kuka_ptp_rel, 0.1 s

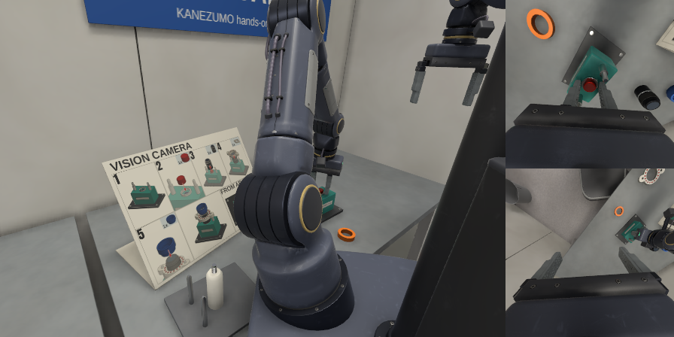R joints -11 12 15 80 -21 97 25, 413 -169 397, 0 0 -100, 0 100 0, 110. L joints -27 41 -11 104 -20 36 16, 473 76 94, 13 -4 -99, 29 96 0, 34. Torso joints 576. Base. Camera -292 197 486, 91 12 -40, 14 -99 3

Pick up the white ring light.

L: PTP_REL {A1 -0.02, A2 -0.16, A3 0.02, A4 -0.01, A5 0.02, A6 0.17, A7 -0.03}
